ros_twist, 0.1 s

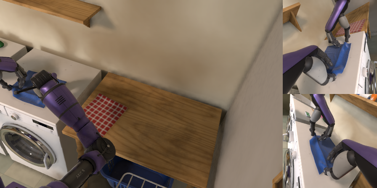R 771 142 82, 6 6 -100, 74 67 9, 40, tips 26 49 218, 37 115 219, 7 115 219, -22 116 213, -48 119 191. L 769 361 82, 6 -6 -100, -75 66 -9, 40, tips 26 -49 218, 37 -115 219, 7 -115 219, -22 -116 213, -48 -119 191. Camera -43 -713 1222, 68 19 -70, 36 -93 9

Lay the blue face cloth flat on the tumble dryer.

right_twist: {linear: {x: -0.038, y: -0.063, z: 0.147}, angular: {x: -0.07, y: 0.05, z: -0.27}}
right_gripper: {position: 0.041}
right_thumb: {thumb_x: 0.000, thumb_y: 0.000, thumb_z: 0.000}
right_index: {index_x: 0.000, index_y: 0.000, index_z: 0.000}
right_middle: {middle_x: 0.000, middle_y: 0.000, middle_z: 0.000}
right_ring: {ring_x: 0.000, ring_y: 0.000, ring_z: 0.000}
right_little: {little_x: 0.000, little_y: 0.000, little_z: 0.000}
left_twist: {linear: {x: -0.032, y: 0.008, z: 0.143}, angular: {x: 0.00, y: 0.00, z: 0.00}}
left_gripper: {position: 0.040}
left_thumb: {thumb_x: 0.000, thumb_y: 0.000, thumb_z: 0.000}
left_index: {index_x: 0.000, index_y: 0.000, index_z: 0.000}
left_middle: {middle_x: 0.000, middle_y: 0.000, middle_z: 0.000}
left_ring: {ring_x: 0.000, ring_y: 0.000, ring_z: 0.000}
left_little: {little_x: 0.000, little_y: 0.000, little_z: 0.000}
